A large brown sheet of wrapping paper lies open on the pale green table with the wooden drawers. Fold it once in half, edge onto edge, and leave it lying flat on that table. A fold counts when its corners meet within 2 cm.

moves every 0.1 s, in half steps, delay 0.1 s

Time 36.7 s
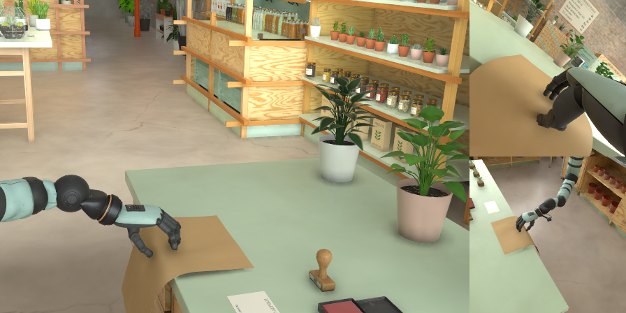C518 R464648540540591513586458528038t515521624i523574625m505575625r487573622l466574610e370600463

R500512500509498474500t501515497i499491499m500494500r500496500l501496500
R500512500511500474500t501509498r500496500l501497500
R500514500509500472500m500495500r500496500l501497500
R504514500509500472500t500505499l501497500
R506512502509500474500t500503500i500494499m500496499r500497500
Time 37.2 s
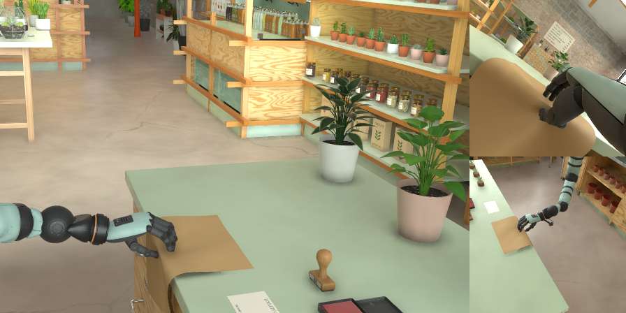C518 R464650540562575521571434524026t516530622i523571625m505571626r487567622l468567610e370600462

R508510502506500482500t500500501i500496499
R510506502t500500501i500495499l500499500
R510504502t501506499i499494499m500497499
R508502502t501511497i499492498m500496499
R506502502500500498500
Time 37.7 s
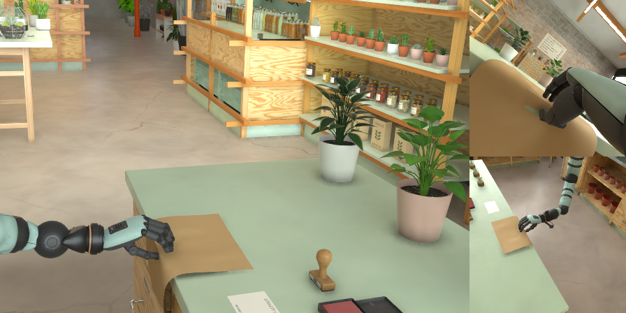C518 R464650540570568524564427521024t515530623i522568625m505569625r488566622l468565610e371600464

R506500500t501507499i500494499l500499500
R504498500t500501501i500498500m500498500
R504498500t500502500i500498500r500498499
R502498500500500498500t500504499i500497499m500499500r500497499l500499500
R500498500t500506499i500496499m500498500l500498500
